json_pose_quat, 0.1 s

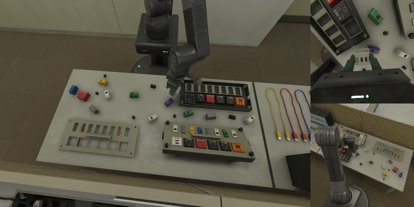R 474 122 804, 0 -1 -100, 91 -41 0, 44. Base. Camera 843 76 1430, -41 -6 -91, -10 99 -2
{"arm": {"position": [0.474, 0.122, 0.804], "rotation": [0.004, 0.841, 0.541, -0.004], "gripper": 0.044}, "base": [0.000, 0.000, 0.000]}

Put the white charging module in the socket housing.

{"arm": {"position": [0.483, 0.179, 0.804], "rotation": [0.001, 0.761, 0.649, -0.002], "gripper": 0.032}}
